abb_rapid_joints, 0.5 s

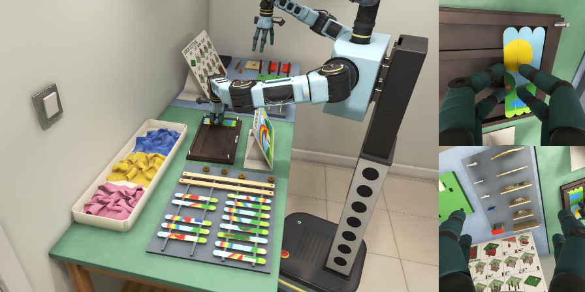R joints 90 48 -65 91 -89 115 134, 495 -253 320, 0 0 -100, 0 100 0, 112, tips 19 -66 131, 19 66 131, -19 66 131, -19 -66 131. L joints 75 23 -93 70 -95 62 -23, 564 55 41, 10 -25 -96, 34 -90 27, 15, tips 19 16 131, 19 -15 131, -19 -15 131, -19 15 131. Torso joints 711. Base. Camera -69 1231 798, 39 -74 -56, -88 -48 2
T_ROB_R: MoveAbsJ [90.3,47.8,-65.0,91.2,-89.3,115.2,133.6], vmax, fine, tool0;
T_ROB_R: g_MoveTo 111.7;
T_ROB_R: Set_thumb [18.6,-65.8,131.2];
T_ROB_R: Set_index [18.6,65.7,131.2];
T_ROB_R: Set_middle [-18.6,65.7,131.2];
T_ROB_R: Set_ring [-18.6,-65.7,131.2];
T_ROB_L: MoveAbsJ [74.6,22.6,-92.8,69.8,-94.6,62.2,-22.9], vmax, fine, tool0;
T_ROB_L: g_MoveTo 14.5;
T_ROB_L: Set_thumb [18.6,15.5,131.3];
T_ROB_L: Set_index [18.6,-15.2,131.2];
T_ROB_L: Set_middle [-18.6,-15.2,131.3];
T_ROB_L: Set_ring [-18.6,15.0,131.2];
Set_torso [711.5];
Set_base [0.0,0.0,0.0];

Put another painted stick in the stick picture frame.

T_ROB_R: MoveAbsJ [90.3,47.8,-65.0,91.3,-89.2,115.2,133.7], vmax, fine, tool0;
T_ROB_L: MoveAbsJ [76.6,34.8,-92.7,85.3,-96.0,63.6,-17.1], vmax, fine, tool0;
T_ROB_L: g_MoveTo 14.9;
T_ROB_L: Set_thumb [18.6,15.1,130.8];
T_ROB_L: Set_index [18.6,-15.8,131.5];
T_ROB_L: Set_middle [-18.6,-15.8,131.7];
T_ROB_L: Set_ring [-18.6,15.0,131.3];
Set_base [0.1,0.0,0.0];
